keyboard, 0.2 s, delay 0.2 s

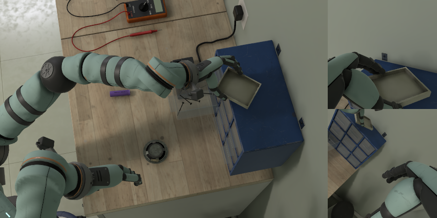R -102 943 207, 0 100 0, 98 0 19, 81, tips 13 -10 103, 18 89 104, 3 89 105. L 161 1035 465, 64 72 -26, -49 13 -86, 61, tips 12 -4 104, 17 -75 106, 4 -82 105. Camera 1427, 0 93 36, 100 0 0

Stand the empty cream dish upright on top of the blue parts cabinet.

L> d15 f11 i1 j1 x15
